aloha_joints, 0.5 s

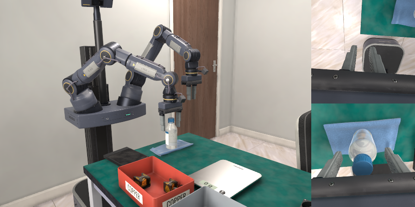R joints -26 69 1 54 -21 67 37, 579 57 108, 0 0 -100, -1 -100 0, 83. L joints 0 31 -2 86 -21 65 6, 512 268 210, -1 0 -100, -2 -100 0, 24. Torso joints 460. Camera 1345 -614 431, -78 59 -20, 61 79 -3
[0.007, 0.533, -0.035, 1.499, -0.369, 1.132, 0.109, 0.22, -0.453, 1.212, 0.014, 0.948, -0.359, 1.166, 0.641, 0.75, 0.460]

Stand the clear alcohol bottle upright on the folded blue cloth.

[0.007, 0.533, -0.035, 1.498, -0.370, 1.133, 0.109, 0.22, -0.478, 1.049, 0.020, 0.937, -0.338, 1.340, 0.607, 0.81, 0.460]
